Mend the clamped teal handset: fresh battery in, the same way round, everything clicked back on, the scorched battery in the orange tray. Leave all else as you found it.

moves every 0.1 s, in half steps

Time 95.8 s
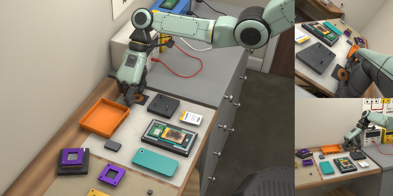C542 R491709477503600498458500409028t522524629i522588631m508554576r486551568e577639479

R500488500t500499500m500500507r500499506
R500476500m500500507r500499506
R502460498m500500507r500499506
R505452494m500499506r500499505
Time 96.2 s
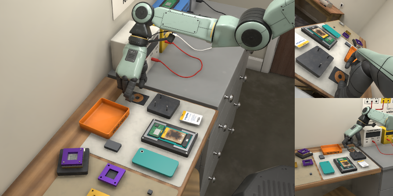C542 R491702477503600498458500409029t522523629i522589631m508553586r487550576e578640478

R515458474t500500499r500499504
R530470449500500500500m500500503r500499503
R544486429
R554500414500502500500
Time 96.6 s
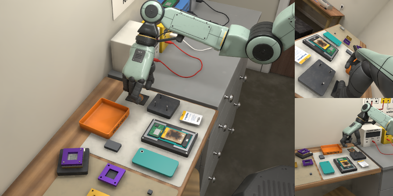C542 R499696465502600499458500409029t522523628i522589631m508552590r487548580e585648472

R557504408
R555502408500500500500
R555502410
R556502412500500500500
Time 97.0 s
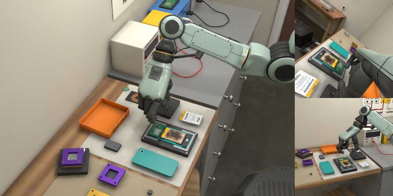C542 R511697444502600500457500410029t522523628i522589631m508553590r487548580e599657462

R554502418
R548506429
R533520453500500500500
R517530478
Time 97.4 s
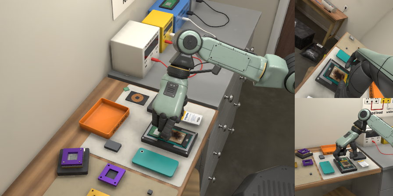C542 R520700431501600501457501410029t522523628i522589631m508553590r487548580e610662456

R505522493
hold
hold
hold
R498508500
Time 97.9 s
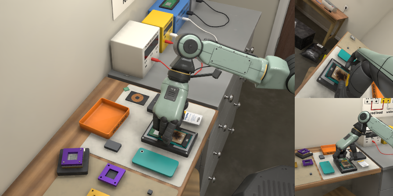C542 R520701431501600500457501410029t522523628i522589631m508553590r487548580e611663455

R498516500
R498514500
R500510500
hold
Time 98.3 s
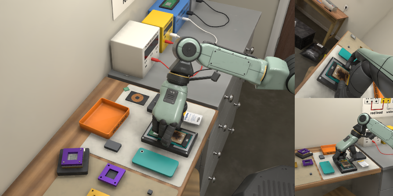C542 R520704431501600500457501410029t522523628i522589631m508553590r487548580e612663455

hold
hold
Rt500503501i500496500
Rt500504501i500495500
Rt500504500i501495500
